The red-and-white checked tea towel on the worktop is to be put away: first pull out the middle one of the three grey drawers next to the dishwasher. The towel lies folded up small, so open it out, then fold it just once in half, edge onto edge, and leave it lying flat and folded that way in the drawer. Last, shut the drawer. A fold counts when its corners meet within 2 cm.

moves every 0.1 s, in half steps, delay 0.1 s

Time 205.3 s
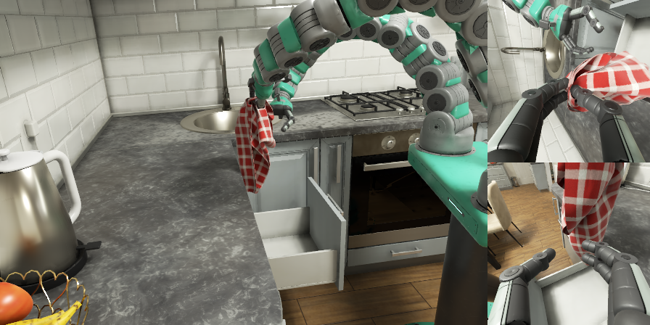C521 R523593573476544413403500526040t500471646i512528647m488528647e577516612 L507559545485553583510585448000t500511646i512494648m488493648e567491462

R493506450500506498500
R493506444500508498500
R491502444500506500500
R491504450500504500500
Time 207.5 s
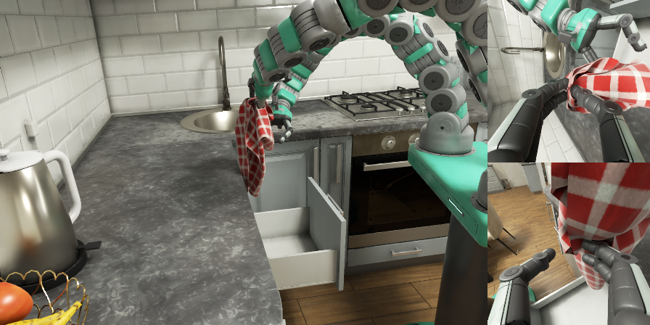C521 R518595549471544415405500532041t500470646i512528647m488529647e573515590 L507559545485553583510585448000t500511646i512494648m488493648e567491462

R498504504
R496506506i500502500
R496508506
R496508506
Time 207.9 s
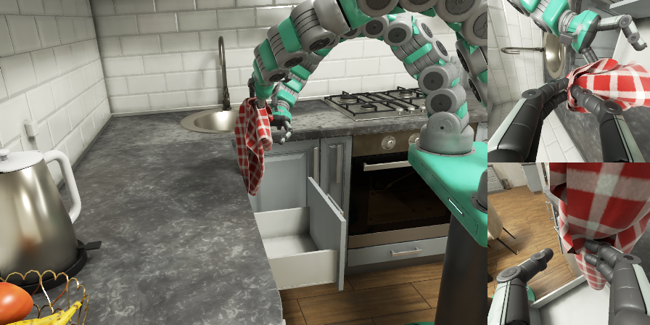C521 R518596550471543415405500532047t500467646i512532647m488532647e572516591 L507559545485553583510585448000t500511646i512494648m488493648e567491462

R496506506
R496506506
R496506504
R496506502
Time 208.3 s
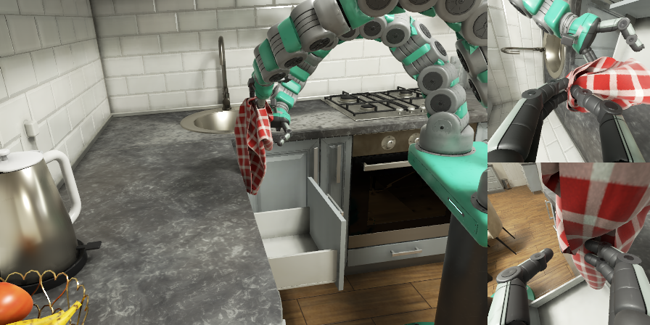C521 R517597551471543415405500532048t500467646i512532647m488532647e572517592 L507559545485553583510585448000t500511646i512494648m488493648e567491462

R498504500
R500502498
hold
hold
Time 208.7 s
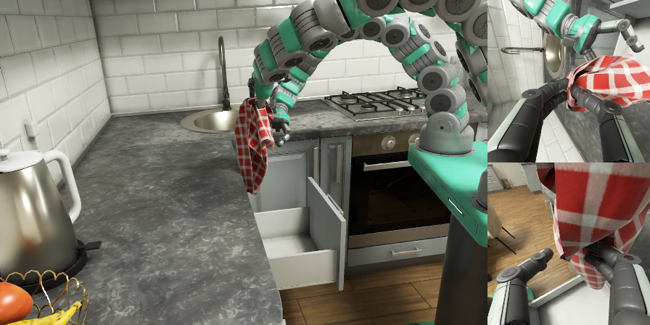C521 R517598551471544415405500532048t500467646i512532647m488532647e571518593 L507559545485553583510585448000t500511646i512494648m488493648e567491462

hold
hold
hold
R500502504500504500500t500504500i500495500m500495500e504500492
R502502508500510500500t500504499i500497499m500497499
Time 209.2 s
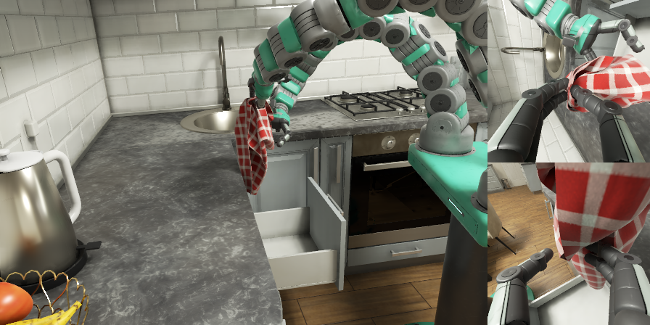C521 R517598551471544415405500532048t500467646i512532647m488532647e571518592 L507559545485553583510585448000t500511646i512494648m488493648e567491462

R507502514500516502500t500502500i500498500m500498500
R509502518498522502500t500502500i500499500m500498500
R511502517498526500500t500506499i500496500m500496500
R513500513498526500500t500501500i500499500m500499500
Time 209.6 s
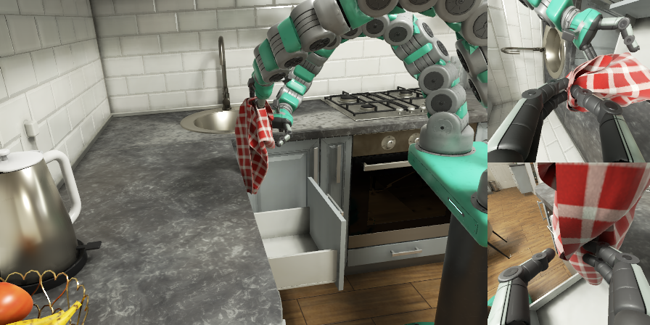C521 R517599554461543418410499543041t500471645i512529646m488529647e575516592 L507559545485553583510585448000t500511646i512494648m488493648e567491462

R516496507498528500500i500499500
R516492501500530500500e539476476
R516488499500528500500e538474472
R518488497500526500500
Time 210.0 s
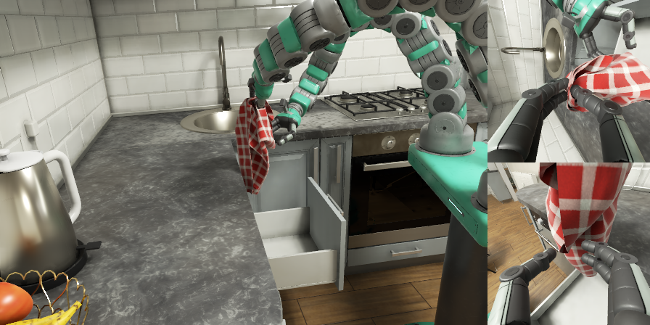C521 R520598556444541428421500561038t500472645i512527646m488527646e582512590 L507559545485553583510585448000t500511646i512494648m488493648e567492462

R512490497500520500500
R510494497500512500500
hold
hold
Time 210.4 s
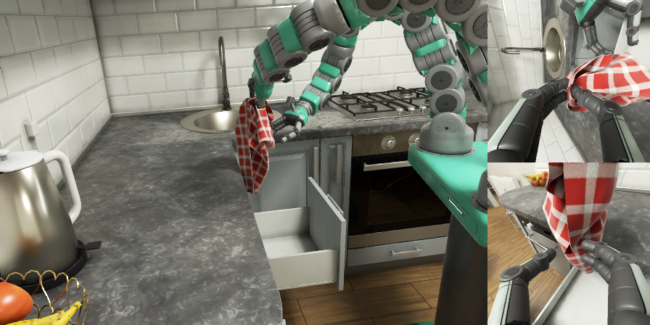C521 R523596556434541437431500572038t500472645i512527646m488528646e589508586 L507559545485553583510585448000t500511646i512494648m488493648e567491462

hold
hold
hold
hold
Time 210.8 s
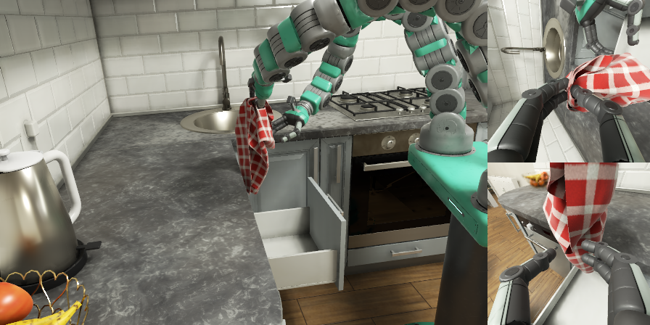C521 R523595555434541437431500573038t500472645i512527646m488528646e589508586 L507559545485553583510585448000t500511646i512494648m488493648e567491462

hold
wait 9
R498500498
R494498494
R489498489
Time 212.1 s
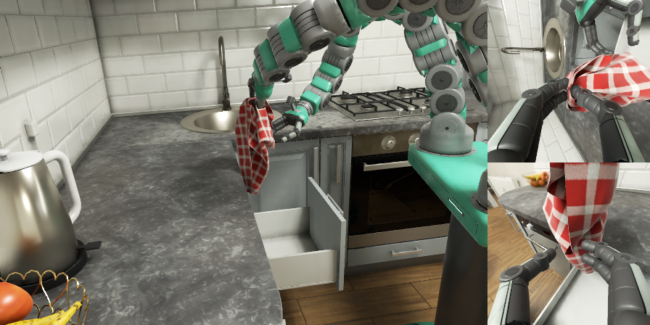C521 R523595555434541437431500572038t500472645i512527646m488528646e589508586 L507559545485553583510585448000t500511646i512494648m488493648e567491462

R485496487
R485496485
R485496485
R487496491
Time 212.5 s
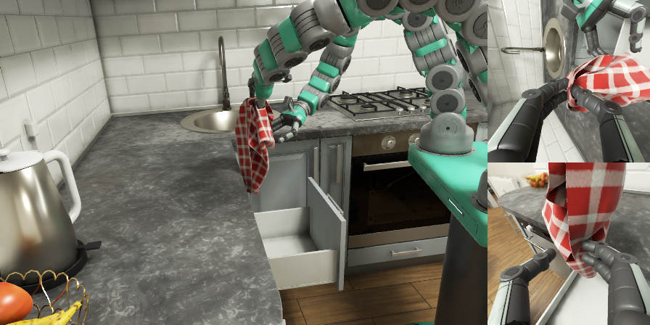C521 R520595552434541437431500572038t500472645i512527646m488528646e588508584 L507559545485553583510585448000t500511646i512494648m488493648e567491462

R492498494
hold
hold
hold
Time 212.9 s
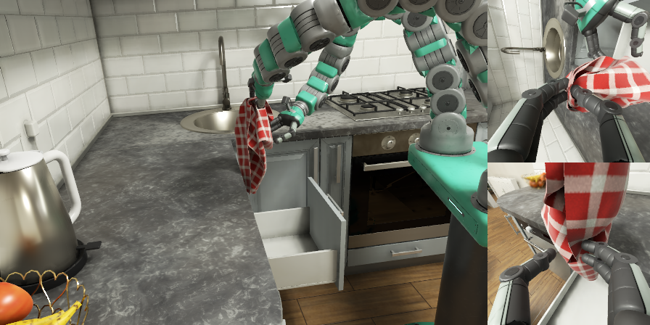C521 R518594551434541437431500572038t500472645i512527646m488528646e587508584 L507559545485553583510585448000t500511646i512494648m488493648e567491462

hold
hold
Rt500503500i500498500m500497500
Rt500505500i500496500m500495500
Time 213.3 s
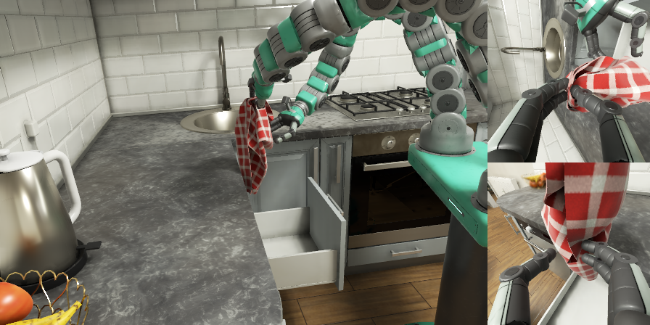C521 R518594551434541437431500572037t500473645i512527646m488527646e587508584 L507559545485553583510585448000t500511646i512494648m488493648e567491462

Ri500496500
Rt500505500i500496500m500495500
Rt500505500i500496500m500495500
Rt500505500i500496500m500495500
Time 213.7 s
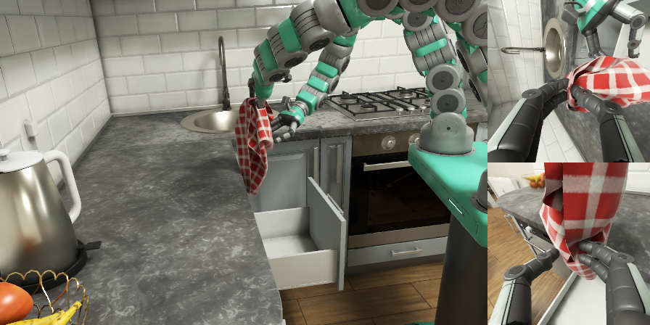C521 R518594551434541437431500572027t500478645i512522646m488522646e587508584 L507559545485553583510585448000t500511646i512494648m488493648e567491462

Rt500505500i500496500m500495500
Rt500505500i500496500m500495500
Rt500505500i500496500m500495500
Rt500505500i500496500m500495500
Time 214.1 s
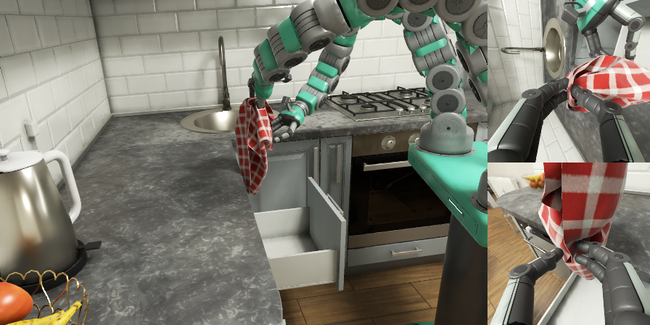C521 R518594551434541437431500572016t500484645i512518646m488516647e587508584 L507559545485553583510585448000t500511646i512494648m488493648e567491462

Rt500505500i500496500m500495500
Rt500505500i500496500m500495500
Rt500505500i500496500m500495500
Rt500505500i500496500m500495500
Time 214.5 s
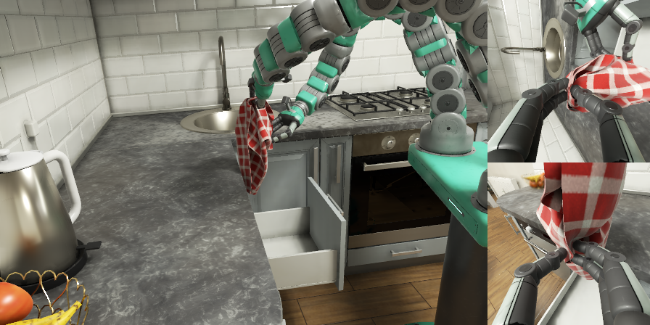C521 R518594551434541437431500572004t500491646i512513646m488510647e587508584 L507559545485553583510585448000t500511646i512494648m488493648e567491462

Rt500505500i500496500m500495500
Rt500506500i500495500m500494500
Rt500505499i500495500m500493499
Rt500502498i500494499m500492498
Rt500502498i500492499m500496498
Ri500492499
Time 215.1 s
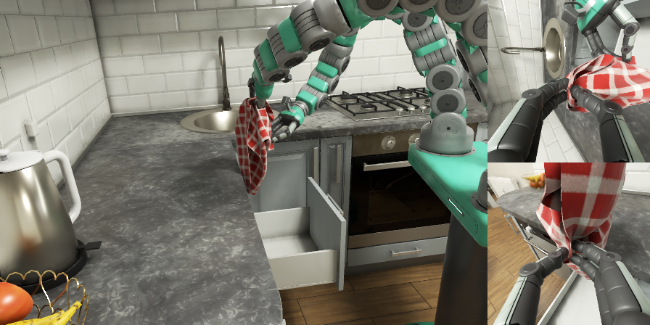C521 R518594551434541437431500572001t500490647i512510648m488507648e587508584 L507559545485553583510585448000t500511646i512494648m488493648e567491462

Ri500492499
Rt500505498i500496498m500496498
Rt500511495i500493496m500491496
Rt500517492i500489494m500487494
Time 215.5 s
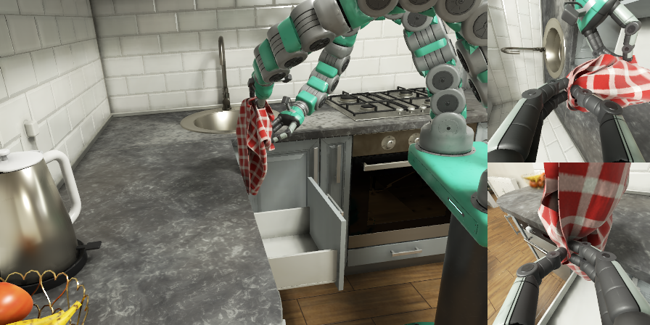C521 R518594551434541437431500572000t500489647i512506648m488507648e587508584 L507559545485553583510585448000t500511646i512494648m488493648e567491462

Rt500520490i500485493m500484493
hold
hold
hold
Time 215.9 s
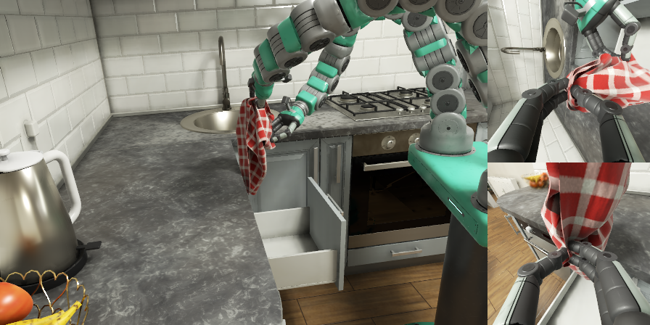C521 R518594551434541437431500572000t500493646i512506647m488505647e587508584 L507559545485553583510585448000t500511646i512494648m488493648e567491462

hold
hold
hold
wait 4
R498494504504500502500 L502500496502496498500
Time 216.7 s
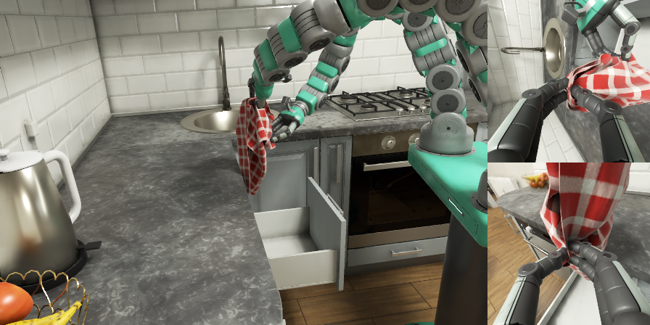C521 R518594551434541437431500572000t500492646i512506647m488505647e587508584 L507559545485553583510585448000t500511646i512494648m488493648e567491462

R494488508512498503500 L502498492502492492500
R491480517520496505500 L503498486503488486500
R491474523526494504500 L505498480503484482500
R489470525532492506500 L507496478505480478500
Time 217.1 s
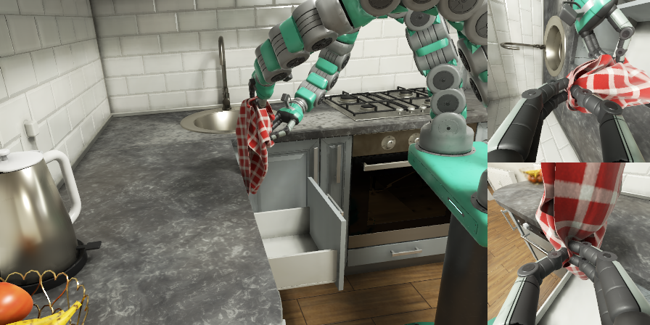C521 R517592553434544440430492571000t500493646i512506647m488505647e588505581 L507558544484553583517585450000t500511646i512494648m488493648e569491461

R490468527535492508500e517466455 L505496476505478476500
R488466529535492508500 L503496476505478476500
R488468527535492508500 L503498478505478476500
R487466525534490506500 L503504482507476476500
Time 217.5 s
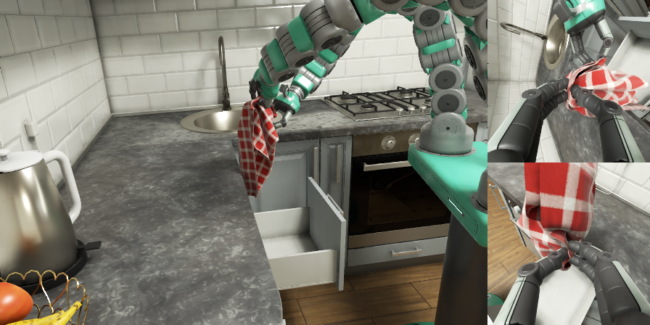C521 R515585559435554447427472562000t500493646i512506647m488505647e592497573 L509558539480553583539582457000t500511646i512494648m488493648e572489458

R491462521532486504500 L503508486509476475500
R491460519532484502500 L506510492509476475500
R491458517530482500500 L506510494509476477500
R491460517530482500500 L504512494509474477500
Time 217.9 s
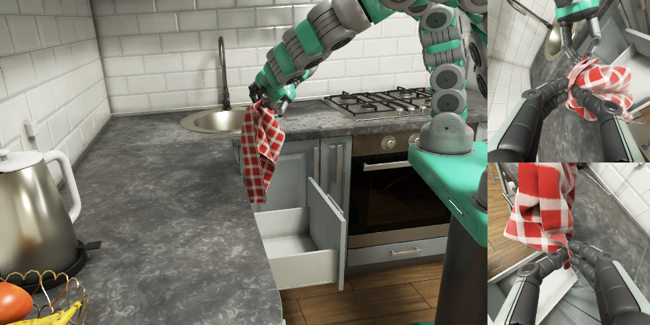C521 R512578564438564456422456545000t500493646i512506647m488505647e595492565 L509559535475552582560575471000t500511646i512494648m488493648e575489455

R491460517530482500500 L504512496511474477500e514502497
R491458517530482500500 L506514498511474475500
R493460516530482500500 L504514496511474475500
R493458514528480500500e501494476 L502514500511474477500
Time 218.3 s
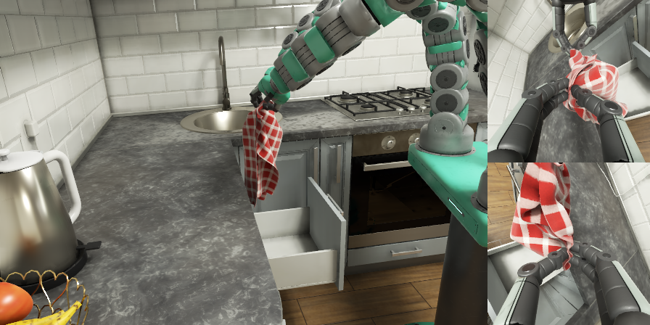C521 R511569567444574463417449523000t500493646i512506647m488505647e595489559 L510562534468550580576565490000t500511646i512494648m488493648e578489454

R493460510526480500500 L502514508511474477500
R490462507524480499500 L501516514513474477500
R490462505520478499500 L501516522515476477500
R490462503518478497500 L497516524515476479500
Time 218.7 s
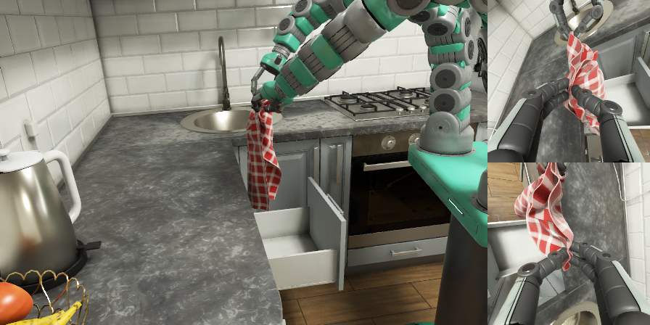C521 R509560570450581471415447497000t500493646i512506647m488505647e595486556 L510565536460549578586549514000t500511646i512494648m488493648e578493453

R490462503518478497500 L498516528515476479500
R490462503518478497500 L498516526515474479500
R492464500518478497500 L498514526515476479500
R494470500516482497500 L497514522513480481500
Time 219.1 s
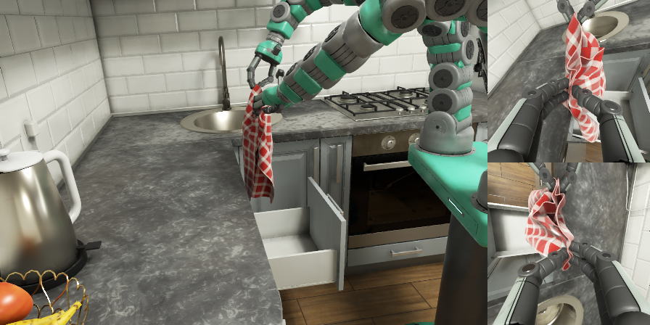C521 R507552571455586475416450479000t500493646i512506647m488504647e593484558 L509568541454547576588534532000t500511646i512494648m488493648e577499451

R494474500512484499500 L499510518511484485500
R494476502510486499500 L501510516509484487500
R496480500508488500500 L501508514507488490500
R498486500506492498500 L501508510506490492500e500540494
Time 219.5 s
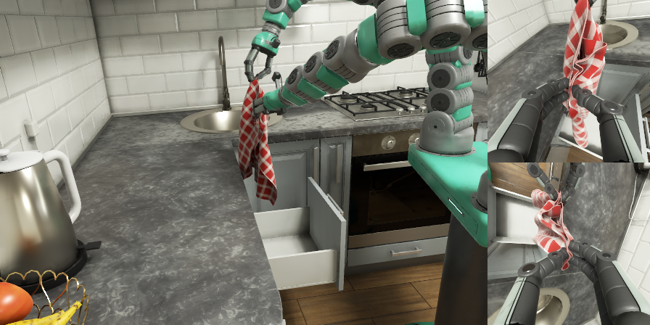C521 R506547571460589479419454463000t500493646i512505647m488504647e592482560 L509571545450545574587520546000t500511646i512494648m488493648e575512446

R498490498 L498502506
hold
hold
L500502500
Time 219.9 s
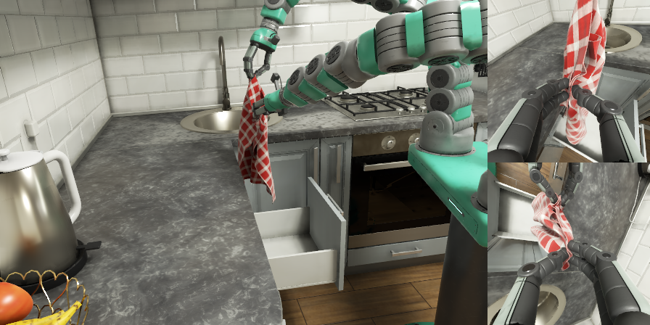C521 R506545571461590480420456459000t500493646i512505647m488504647e591481561 L509572547449545573585516550000t500511646i512494648m488493648e574516446

R500500500
hold
hold
hold
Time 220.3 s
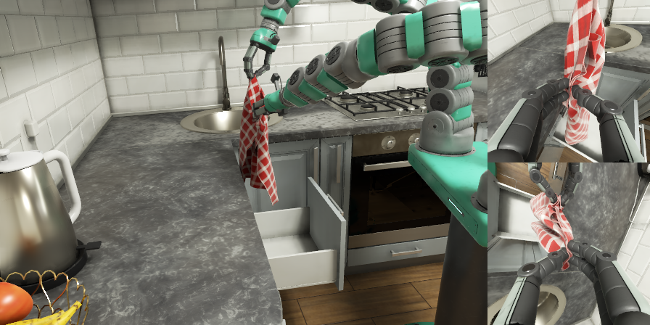C521 R506545571461590480420456459000t500493646i512505647m488504647e591481561 L509572547449545573585516550000t500511646i512494648m488493648e574517445

hold
hold
hold
hold
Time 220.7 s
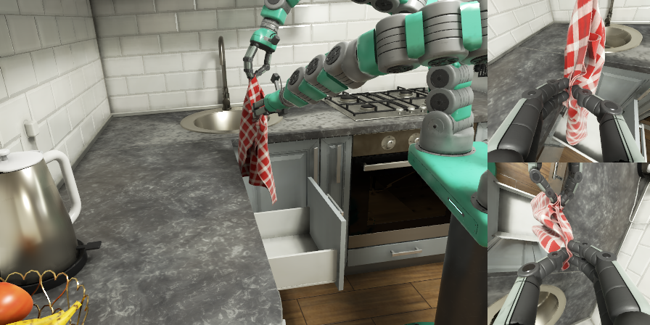C521 R506545571461590480420456459000t500493646i512505647m488504647e591481561 L509572547449545573585516550000t500511646i512494648m488493648e574517445

hold
hold
hold
hold
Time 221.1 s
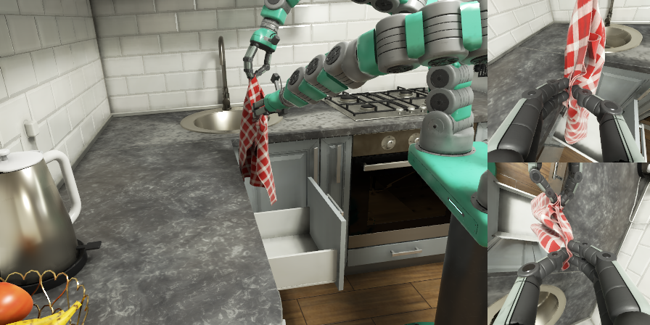C521 R506545571461590480420456459000t500493646i512505647m488504647e591481561 L509572547449545573585516550000t500511646i512494648m488493648e574517445

hold
hold
hold
hold
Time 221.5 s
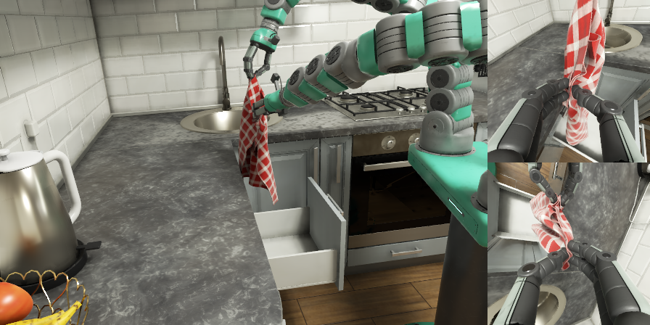C521 R506545571461590480420456459000t500493646i512505647m488504647e591481561 L509572547449545573585516550000t500511646i512494648m488493648e574517445

hold
hold
hold
hold
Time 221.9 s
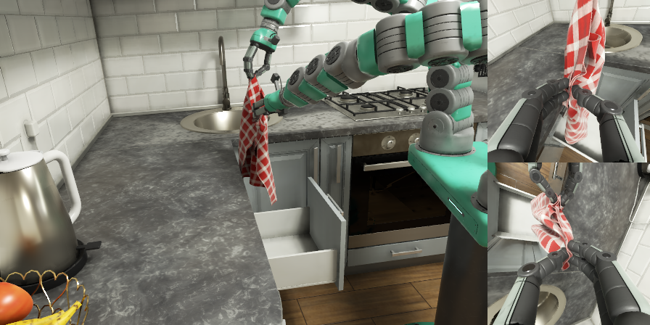C521 R506545571461590480420456459000t500493646i512505647m488504647e591481561 L509572547449545573585516550000t500511646i512494648m488493648e574517445

hold
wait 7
Lt500486494
Lt500494496i500504496m500503497
Lt500507499i500489499m500489499
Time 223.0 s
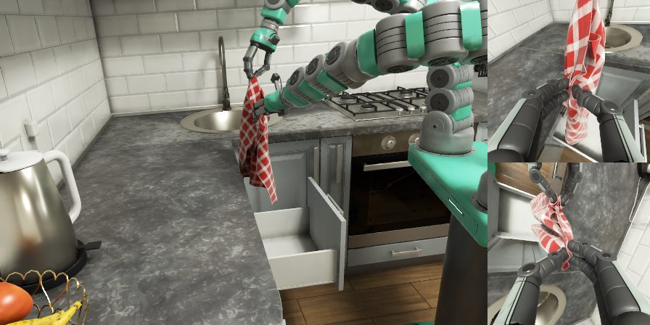C521 R506545571461590480420456459000t500493646i512505647m488504647e591481561 L509572547449545573585516550000t500511646i512494648m488493648e574517445

Lt500517499i500479499m500480499
Lt500519500i500478500m500480500
Lt500512500i500486500m500487500
Lm500495500
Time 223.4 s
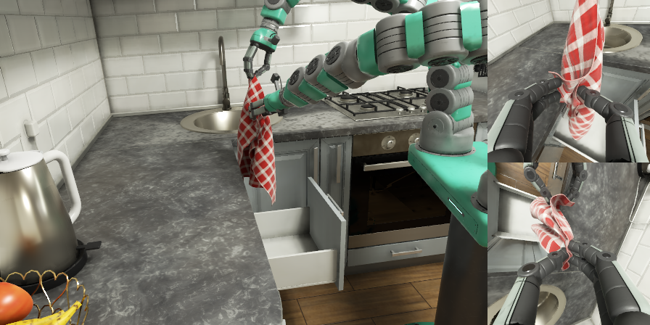C521 R506545571461590480420456459000t500493646i512505647m488504647e591481561 L509572547449545573585516550030t500525645i512478647m488477647e574517445

hold
hold
hold
hold
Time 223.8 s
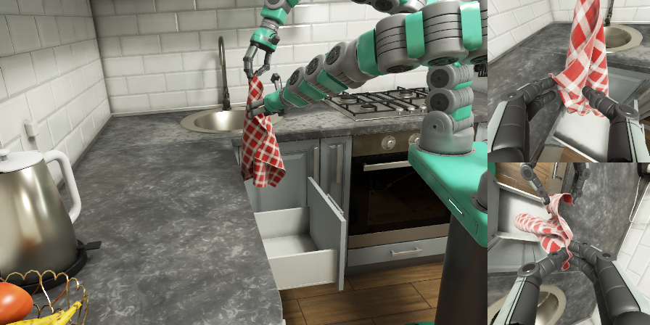C521 R506545571461590480420456459000t500493646i512505647m488504647e591481561 L509572547449545573585516550040t500529645i512472647m488472647e574517445

hold
L502502498
R500496500 L504506494502498498500e502506492
R500492500 L507510488502496496500e503510486
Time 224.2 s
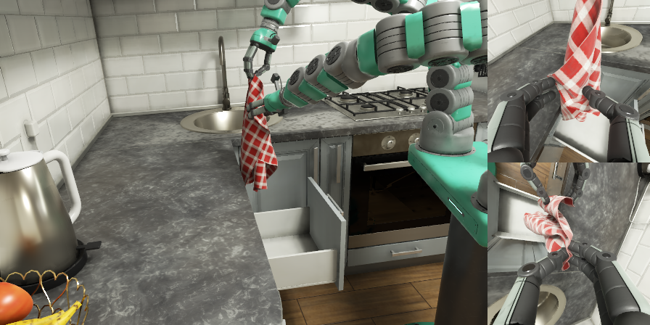C521 R506545571461590480420456459000t500493646i512505647m488504647e591481561 L509572547449545573585516550040t500529645i512472647m488472647e574517445

R500488500 L511514481504496496500e505510482
R500484500 L513518477504496494500e507510478
R500484500 L517522477504496494500e507508480
R500484500 L517522477504496494500e507506480
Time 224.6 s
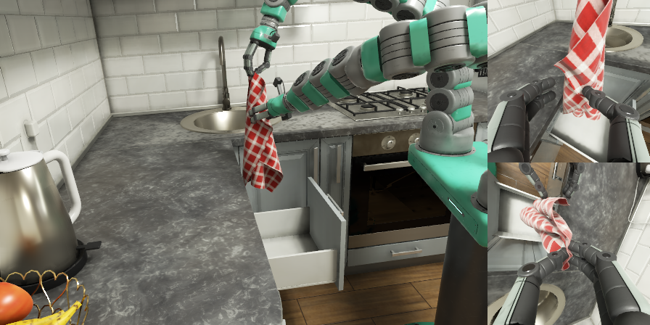C521 R506542571461590480420456459000t500493646i512505647m488504647e592480562 L511576542448545572584511554040t500529645i512472647m488472647e576521440

R500484500 L515520477504496494500e507506480
R500484500 L515518477504496494500e507506480
R500482500 L517520477504496494500e507506480
R500482500 L515520475504496494500e507506480
